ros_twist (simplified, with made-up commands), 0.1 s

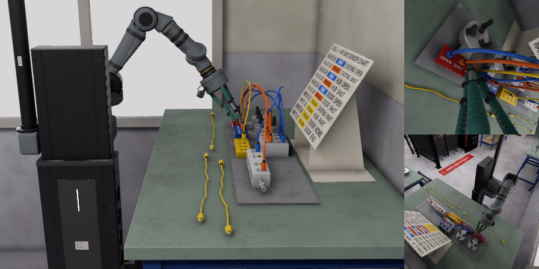R 202 -570 923, -12 -55 -83, -13 -82 56, 19. Base. Camera -1740 -400 1444, 96 -1 -29, -2 -100 -1

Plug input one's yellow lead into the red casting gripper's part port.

twist: {linear: {x: 0.000, y: -0.001, z: -0.004}, angular: {x: 0.00, y: 0.00, z: 0.00}}
gripper: {position: 0.000}
cmd_vel: {linear: {x: 0.000, y: 0.000}, angular: {z: 0.00}}
